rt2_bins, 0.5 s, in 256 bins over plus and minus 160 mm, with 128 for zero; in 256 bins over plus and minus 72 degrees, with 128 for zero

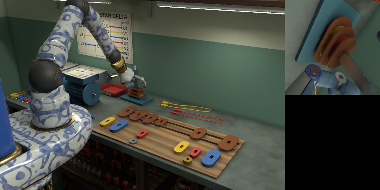R 661 97 82, 54 -4 -84, 84 -7 54, 98, tips 0 27 99, 72 41 147, -54 31 146. Base. Camera -528 -857 693, 73 55 -39, 59 -81 -3

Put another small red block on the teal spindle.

0 98 96 142 133 129 160 79 128 128 127 128 128 128 128 128 128 128 128 128
